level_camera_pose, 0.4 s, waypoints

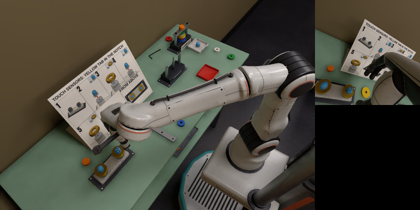R -158 724 390, -1 100 0, -56 0 83, 76, tips 21 18 177, 34 115 178, 9 115 178, -14 57 94, -31 55 85. Camera 1749, -2 81 59, 100 2 0
R461681347499600500444500583076t500500500i500500500m500500500r500500500l500500500

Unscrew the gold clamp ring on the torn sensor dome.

R457687345500600500486500599076i500501500m500501500l501501500
